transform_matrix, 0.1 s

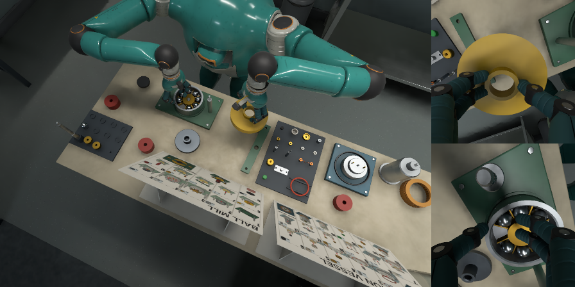R 352 -63 74, 0 0 -100, -92 38 0, 36, tips 0 -28 146, 12 25 147, -12 24 147. L 361 228 184, 0 0 -100, -50 -87 0, 36, tips 0 27 145, 12 -26 146, -12 -27 146. Base. Camera 756 271 917, -31 -13 -94, -39 92 0
right matrix: -0.382 -0.924 0.000 0.352 -0.924 0.382 -0.003 -0.063 0.003 -0.001 -1.000 0.074; gripper: 0.036; thumb: 0.000 -0.028 0.146; index: 0.012 0.025 0.147; middle: -0.012 0.024 0.147
left matrix: 0.867 -0.498 0.003 0.361 -0.498 -0.867 0.002 0.228 0.001 -0.003 -1.000 0.184; gripper: 0.036; thumb: 0.000 0.027 0.145; index: 0.012 -0.026 0.146; middle: -0.012 -0.027 0.146
base: 0.000 0.000 0.000

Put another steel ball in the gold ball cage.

right gripper: 0.034; thumb: 0.000 -0.026 0.146
left matrix: 0.867 -0.498 0.003 0.361 -0.498 -0.867 0.002 0.228 0.002 -0.003 -1.000 0.185; gripper: 0.022; thumb: 0.000 0.003 0.136; index: 0.012 -0.008 0.140; middle: -0.012 -0.007 0.139
